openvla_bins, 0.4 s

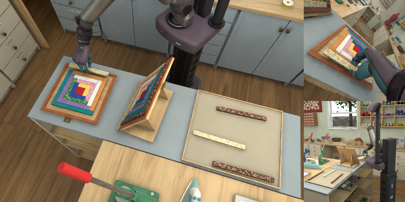R -335 -171 1166, -3 50 86, -25 83 -49, 17, tips 15 28 124, 24 60 125, 6 60 125, -10 42 56, -22 42 51. Base. Camera 1894, 1 -45 -89

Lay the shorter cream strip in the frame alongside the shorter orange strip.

127 134 140 127 129 125 5 128 128 128 128 128 128 128 128 128 128 128 128 128 128 128 128 128 128
